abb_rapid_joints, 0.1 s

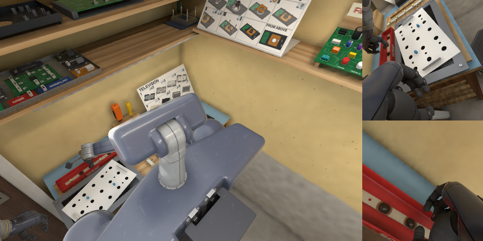R joints -13 68 -83 36 37 -55 63, 645 90 870, 0 0 -100, 100 1 0, 16, tips 18 25 107, 17 68 108, 7 44 68, -10 40 59, -22 40 54. L joints 74 56 -62 80 82 -103 -77, 417 391 960, -5 10 -99, -23 97 11, 23, tips 15 -28 125, 24 -66 125, 6 -66 125, -10 -40 66, -21 -39 59. Torso joints 635. Base. Camera -145 153 1828, 49 -49 -72, -71 -70 -1
T_ROB_R: MoveAbsJ [-13.2,68.2,-82.6,36.0,37.4,-55.5,63.4], vmax, fine, tool0;
T_ROB_R: g_MoveTo 16.1;
T_ROB_R: Set_thumb [17.5,25.2,106.8];
T_ROB_R: Set_index [17.2,68.3,108.3];
T_ROB_R: Set_middle [6.5,44.2,68.1];
T_ROB_R: Set_ring [-9.6,40.2,59.2];
T_ROB_R: Set_little [-21.9,40.0,54.3];
T_ROB_L: MoveAbsJ [74.3,56.3,-62.0,79.9,81.5,-103.0,-77.2], vmax, fine, tool0;
T_ROB_L: g_MoveTo 22.8;
T_ROB_L: Set_thumb [15.5,-27.8,124.7];
T_ROB_L: Set_index [23.9,-65.5,125.2];
T_ROB_L: Set_middle [6.2,-65.7,125.3];
T_ROB_L: Set_ring [-9.9,-40.2,65.9];
T_ROB_L: Set_little [-21.3,-39.2,59.5];
Set_torso [635.2];
Set_base [0.0,0.0,0.0];

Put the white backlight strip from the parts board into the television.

T_ROB_R: MoveAbsJ [-4.3,69.7,-83.9,49.0,39.5,-58.1,58.2], vmax, fine, tool0;
T_ROB_R: g_MoveTo 15.8;
T_ROB_R: Set_thumb [17.4,24.8,106.9];
T_ROB_R: Set_index [17.1,68.7,108.3];
T_ROB_R: Set_middle [6.5,43.2,73.1];
T_ROB_R: Set_ring [-9.7,40.5,62.2];
T_ROB_R: Set_little [-20.9,39.0,58.3];
T_ROB_L: MoveAbsJ [74.3,56.3,-61.9,80.1,81.6,-103.0,-77.0], vmax, fine, tool0;
T_ROB_L: g_MoveTo 23.3;
T_ROB_L: Set_thumb [15.5,-27.9,124.7];
T_ROB_L: Set_little [-21.0,-39.4,58.8];
Set_base [0.0,-0.1,0.0];
